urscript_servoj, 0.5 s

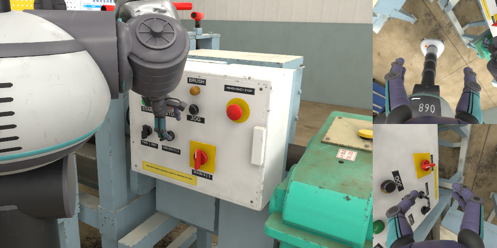R joints 137 -8 -7 130 -139 -20 3, 319 -262 1030, 38 -39 -84, -63 56 -54, 50, tips 0 -31 96, 8 30 97, -8 30 97. L joints 129 7 82 88 129 89 -12, 275 -23 1220, 0 0 -100, 0 -100 0, 83, tips 0 50 96, 8 -49 97, -8 -49 97. Torso joints 447. Camera -440 -129 1280, 93 -21 -30, -21 -98 2
servoj([2.3996, -0.1375, -0.1302, 2.2773, -2.4240, -0.3465, 0.0454]) # right
rq_move(102) # right
set_thumb([0.000, -0.031, 0.096]) # right
set_index([0.008, 0.030, 0.097]) # right
set_middle([-0.008, 0.030, 0.097]) # right
servoj([2.2551, 0.1254, 1.4280, 1.5407, 2.2485, 1.5574, -0.2084]) # left
rq_move(0) # left
set_thumb([0.000, 0.050, 0.096]) # left
set_index([0.008, -0.049, 0.097]) # left
set_middle([-0.008, -0.049, 0.097]) # left
set_torso([0.447])

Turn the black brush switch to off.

servoj([2.2014, -0.1621, -0.0376, 2.2240, -2.3766, -0.6919, -0.0763]) # right
rq_move(101) # right
